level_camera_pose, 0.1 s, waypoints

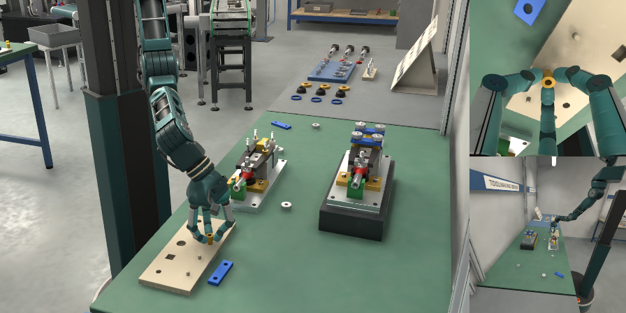R -69 659 971, 0 100 0, -95 0 31, 17, tips 0 -16 153, 15 8 153, -14 8 153. Base. Camera 699, -1 43 90, 100 2 0
R483665493500600500405500531017t500500500i500500500m500500500 B500500500

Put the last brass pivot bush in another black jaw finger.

R483664493500600500405500531000t500510496i487493493m513492493 B499500501
